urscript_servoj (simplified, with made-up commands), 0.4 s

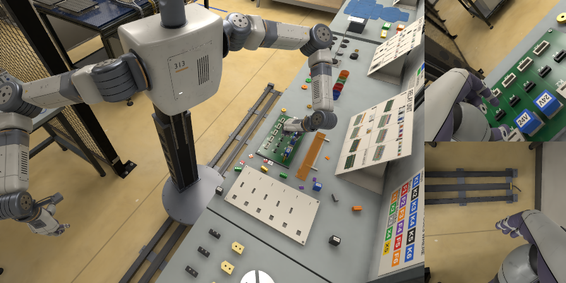R joints 107 134 -129 102 71 -76 -4, 62 -582 102, -66 24 -71, 67 -24 -71, 96, tips 15 -12 123, 21 106 124, 4 106 125, -13 107 122, -28 104 102. L joints 65 65 -101 98 99 -87 -142, 330 371 82, -1 0 -100, 99 13 -1, 17, tips 15 -24 124, 16 -70 126, 7 -43 74, -10 -40 66, -21 -39 59. Torso joints 819. Base. Camera 672 -330 910, -51 37 -78, 61 79 -2
right: servoj([1.8720, 2.3462, -2.2458, 1.7808, 1.2395, -1.3192, -0.0785])
right: rq_move(0)
right: set_thumb([0.015, -0.012, 0.123])
right: set_index([0.021, 0.106, 0.124])
right: set_middle([0.004, 0.106, 0.125])
right: set_ring([-0.013, 0.107, 0.122])
right: set_little([-0.028, 0.104, 0.102])
left: servoj([1.1328, 1.1342, -1.7609, 1.7122, 1.7243, -1.5174, -2.4716])
left: rq_move(210)
left: set_thumb([0.015, -0.024, 0.124])
left: set_index([0.016, -0.070, 0.126])
left: set_middle([0.007, -0.043, 0.074])
left: set_ring([-0.010, -0.040, 0.066])
left: set_little([-0.021, -0.039, 0.059])
set_torso([0.819])
set_base([0.000, 0.000, 0.0000])

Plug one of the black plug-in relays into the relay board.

right: servoj([1.8722, 2.3460, -2.2459, 1.7798, 1.2403, -1.3192, -0.0791])
left: servoj([1.1263, 0.8581, -1.7698, 1.8363, 1.6019, -1.6009, -2.3558])
left: set_index([0.015, -0.069, 0.125])
